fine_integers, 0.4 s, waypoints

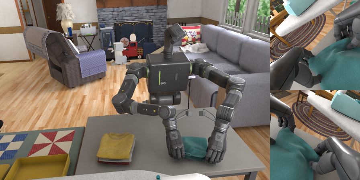R 655 -60 818, -2 23 -97, 100 -6 -3, 9, tips 16 32 124, 20 56 125, 4 57 126, -13 51 121, -27 52 109. L 676 64 819, -14 -18 -97, -92 40 6, 35, tips 15 -22 124, 21 -71 126, 4 -72 126, -13 -73 122, -27 -74 109. Base. Camera 1422 -320 1547, -90 6 -42, 8 100 -4
65460,-6012,81832,-21574,-20201,-2112,914,1556,3238,12411,2048,5606,12490,362,5697,12590,-1276,5075,12134,-2744,5232,10939,67589,6357,81906,16098,-24412,1071,3456,1533,-2217,12398,2094,-7130,12568,403,-7217,12552,-1261,-7263,12206,-2731,-7351,10935,0,0,0

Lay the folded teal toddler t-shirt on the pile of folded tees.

65472,-6031,81638,-21577,-20198,-2102,618,1556,3437,12411,2048,5405,12490,362,5488,12488,-1276,5067,12135,-2702,5299,10937,67481,6250,81611,16118,-24477,1339,3053,1441,-2418,12498,2094,-6730,12568,404,-6867,12545,-1256,-7094,12182,-2731,-7151,10935,-9,3,0
